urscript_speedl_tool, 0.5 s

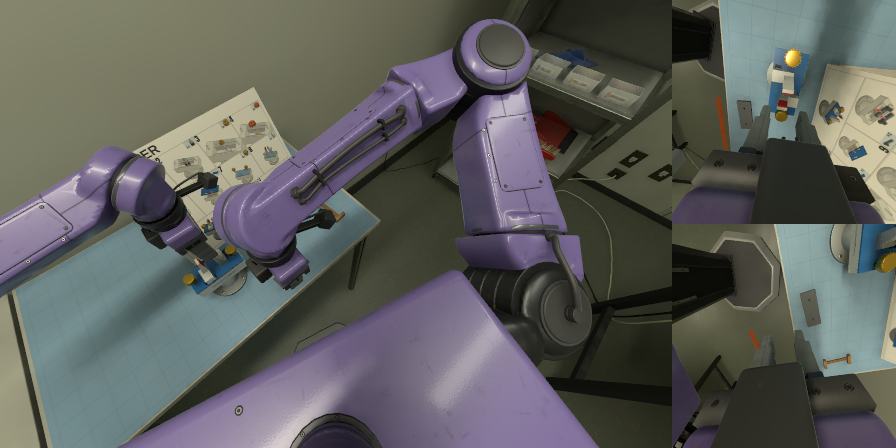R -91 440 143, 0 100 0, -67 0 75, 30. L -280 452 205, 0 100 -1, -68 1 74, 38. Camera 628, 0 87 50, 100 0 0

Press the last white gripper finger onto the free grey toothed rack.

speedl(in_tool([0.000, 0.000, 0.000, 0.00, 0.00, 0.00]), a=5) # right
rq_move(173) # right
speedl(in_tool([-0.001, -0.001, 0.056, 0.00, 0.00, 0.00]), a=5) # left
rq_move(152) # left
